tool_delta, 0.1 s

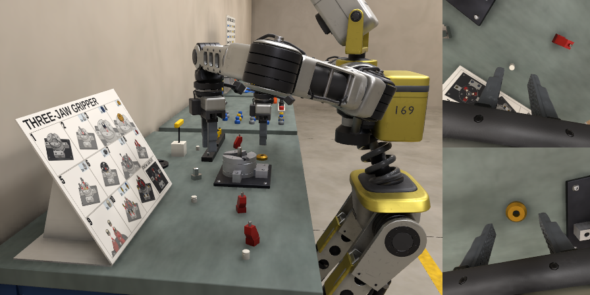R 137 327 1326, 0 100 0, -13 0 -99, 63. L -30 253 967, 0 100 0, 31 0 -95, 36. Base. Camera 1257, 0 26 97, 100 0 0

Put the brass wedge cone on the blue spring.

R502502503499500500503 L498503500500500499500
